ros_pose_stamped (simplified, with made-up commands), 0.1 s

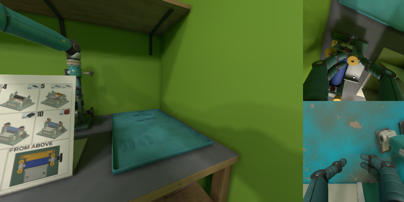R -83 -337 347, 0 0 -100, 34 94 0, 33, tips 0 -26 146, 12 24 147, -12 24 147. L 263 718 973, 0 1 -100, -8 -100 -1, 32, tips 0 25 146, 12 -24 147, -12 -25 147. Base. Head 46 11. Camera 170 67 1046, 68 70 -19, 72 -70 0
right_pose: {position: {x: -0.0828, y: -0.3366, z: 0.3465}, orientation: {x: 0.174, y: 0.985, z: 0.000, w: 0.001}}
right_gripper: {position: 0.0327}
right_thumb: {thumb_x: 0.0000, thumb_y: -0.0255, thumb_z: 0.1456}
right_index: {index_x: 0.0115, index_y: 0.0243, index_z: 0.1466}
right_middle: {middle_x: -0.0115, middle_y: 0.0243, middle_z: 0.1466}
left_pose: {position: {x: 0.2631, y: 0.7176, z: 0.9728}, orientation: {x: -0.999, y: 0.040, z: -0.002, w: 0.003}}
left_gripper: {position: 0.0325}
left_thumb: {thumb_x: 0.0000, thumb_y: 0.0253, thumb_z: 0.1456}
left_index: {index_x: 0.0115, index_y: -0.0240, index_z: 0.1469}
left_middle: {middle_x: -0.0115, middle_y: -0.0245, middle_z: 0.1468}
base: {forward: 0.0000, left: 0.0000, turn_left: 0.000}
head: {pan: 0.801, tilt: 0.192}

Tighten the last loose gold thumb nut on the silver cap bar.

right_pose: {position: {x: -0.0829, y: -0.3364, z: 0.3467}, orientation: {x: 0.174, y: 0.985, z: 0.000, w: 0.001}}
right_gripper: {position: 0.0332}
right_thumb: {thumb_x: 0.0000, thumb_y: -0.0258, thumb_z: 0.1457}
right_index: {index_x: 0.0115, index_y: 0.0245, index_z: 0.1471}
right_middle: {middle_x: -0.0115, middle_y: 0.0245, middle_z: 0.1471}
left_pose: {position: {x: 0.2645, y: 0.7177, z: 0.9728}, orientation: {x: -0.977, y: -0.211, z: -0.004, w: 0.000}}
left_gripper: {position: 0.0324}
left_thumb: {thumb_x: 0.0000, thumb_y: 0.0249, thumb_z: 0.1449}
left_index: {index_x: 0.0115, index_y: -0.0241, index_z: 0.1470}
left_middle: {middle_x: -0.0115, middle_y: -0.0244, middle_z: 0.1469}
head: {pan: 0.801, tilt: 0.191}
